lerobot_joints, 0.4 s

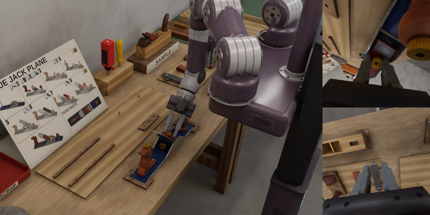R joints 15 31 28 122 0 -1 -14, 319 -257 1016, 0 0 -100, 0 100 0, 28. L joints -48 70 21 93 -44 43 -158, 281 102 914, 0 71 -71, -95 -22 -22, 26. Torso joints 902. Base. Camera -217 1101 1836, 38 -71 -59, -86 -51 5
{"right_j1.pos": 14.6, "right_j2.pos": 31.4, "right_j3.pos": 28.4, "right_j4.pos": 121.5, "right_j5.pos": -0.1, "right_j6.pos": -1.5, "right_j7.pos": -14.4, "right_grip.pos": 30, "left_j1.pos": -47.9, "left_j2.pos": 69.6, "left_j3.pos": 20.7, "left_j4.pos": 92.8, "left_j5.pos": -44.5, "left_j6.pos": 42.5, "left_j7.pos": -158.4, "left_grip.pos": 28, "t1.pos": 902.5, "forward.pos": 0.0, "left.pos": 0.0, "turn_left.pos": 0.0}

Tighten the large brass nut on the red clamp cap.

{"right_j1.pos": 14.6, "right_j2.pos": 31.4, "right_j3.pos": 28.4, "right_j4.pos": 121.5, "right_j5.pos": -0.1, "right_j6.pos": -1.5, "right_j7.pos": -14.4, "right_grip.pos": 30, "left_j1.pos": -47.9, "left_j2.pos": 69.6, "left_j3.pos": 20.7, "left_j4.pos": 92.8, "left_j5.pos": -44.4, "left_j6.pos": 42.6, "left_j7.pos": -158.5, "left_grip.pos": 44, "t1.pos": 902.5, "forward.pos": 0.0, "left.pos": 0.1, "turn_left.pos": 0.0}
